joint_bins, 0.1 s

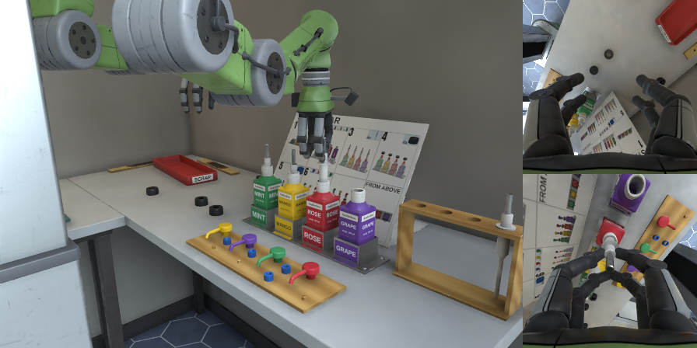R joints -23 -10 69 50 125 141 -58, 479 -30 1016, 0 -1 -100, -90 -44 1, 9, tips 19 -12 146, 18 13 146, -18 5 143, -18 -5 143. L joints 28 -16 88 44 111 158 -61, 449 390 1096, 0 0 -100, 82 58 0, 74, tips 18 45 146, 18 -45 146, -18 -45 146, -18 44 147. Torso joints 837. Base. Camera -190 -641 1220, 62 74 -27, 76 -65 -3

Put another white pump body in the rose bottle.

128 129 120 130 133 121 133 0 128 128 128 128 128 128 128 128 128 128 128 128 128 128 128 128 128 128 128 150 128 128 128 128 128 128 128 128 128 128 128 128 128 128 128 128
